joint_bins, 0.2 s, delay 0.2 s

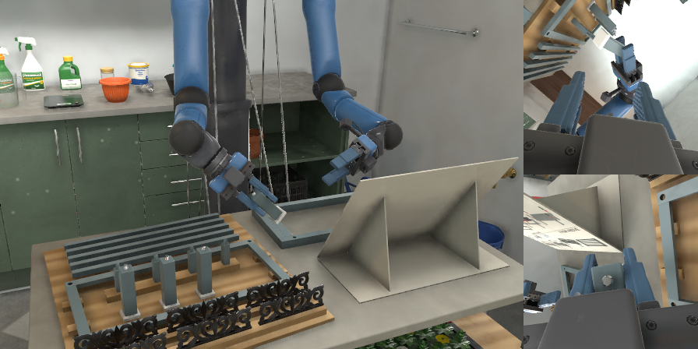R joints 27 12 86 49 -85 -11, 574 -278 1026, 49 59 -64, -4 -72 -70, 29. L joints -8 12 73 77 -73 30, 535 -57 1045, 15 -96 -24, 54 -12 83, 56. Torso joints 845. Base. Camera 1412 -826 1492, -78 50 -37, 53 85 2

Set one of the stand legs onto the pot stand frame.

127 122 128 158 128 156 0 124 131 123 143 127 105 152 128 128 128 128
